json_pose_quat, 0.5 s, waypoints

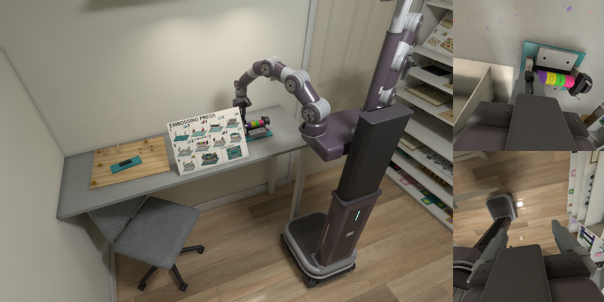R 231 -470 329, 0 0 -100, 0 -100 0, 94. L 519 378 136, -1 0 -100, -1 -100 0, 17. Base. Camera -841 913 1094, 73 -22 -65, -34 -94 -5
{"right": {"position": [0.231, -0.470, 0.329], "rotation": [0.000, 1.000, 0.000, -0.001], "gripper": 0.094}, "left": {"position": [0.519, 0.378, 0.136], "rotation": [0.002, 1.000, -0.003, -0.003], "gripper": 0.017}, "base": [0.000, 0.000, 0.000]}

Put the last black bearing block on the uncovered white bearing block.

{"left": {"position": [0.519, 0.378, 0.130], "rotation": [0.001, 1.000, -0.003, -0.002], "gripper": 0.000}}
